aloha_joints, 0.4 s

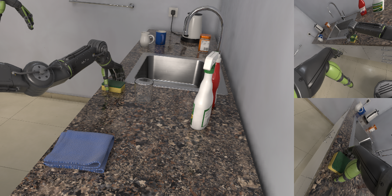R joints 71 0 -46 39 43 -62 -15, 706 -32 21, 11 -13 -99, 78 63 0, 85, tips 15 -3 125, 21 97 126, 4 97 125, -12 97 122, -28 98 105. L joints 127 31 -80 123 95 -98 93, 350 60 286, 0 0 -100, -100 0 0, 96, tips 15 12 123, 21 -106 124, 4 -106 125, -13 -107 122, -28 -104 102. Torso joints 421. Camera 189 -991 504, 54 71 -45, 81 -58 6
[2.223, 0.538, -1.404, 2.148, 1.666, -1.710, 1.617, 1.00, 0.015, 0.012, 0.123, 0.021, -0.106, 0.124, 0.004, -0.106, 0.125, -0.013, -0.107, 0.122, -0.028, -0.104, 0.102, 1.246, 0.000, -0.798, 0.684, 0.742, -1.077, -0.254, 0.89, 0.015, -0.003, 0.125, 0.021, 0.097, 0.126, 0.004, 0.097, 0.125, -0.012, 0.097, 0.122, -0.028, 0.098, 0.105, 0.421]

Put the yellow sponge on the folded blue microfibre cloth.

[2.223, 0.538, -1.404, 2.148, 1.666, -1.710, 1.617, 1.00, 0.015, 0.012, 0.123, 0.021, -0.106, 0.124, 0.004, -0.106, 0.125, -0.013, -0.107, 0.122, -0.028, -0.104, 0.102, 1.247, 0.000, -0.798, 0.684, 0.742, -1.077, -0.253, 0.62, 0.015, 0.008, 0.125, 0.021, 0.086, 0.126, 0.004, 0.083, 0.125, -0.012, 0.083, 0.122, -0.028, 0.085, 0.109, 0.421]
